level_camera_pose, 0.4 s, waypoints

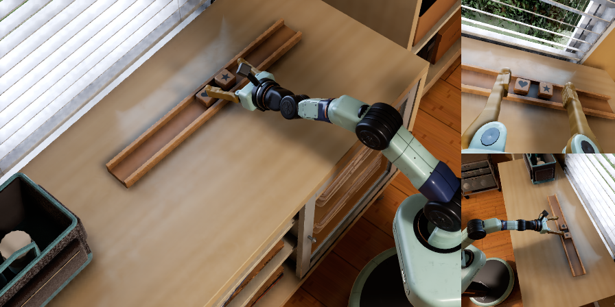R -77 1397 1096, -67 36 65, 70 0 72, 91. Camera 1510, -4 84 54, 100 5 0
R481849524433536565570500572091

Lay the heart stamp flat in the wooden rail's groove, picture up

R483848524433536565570500572100
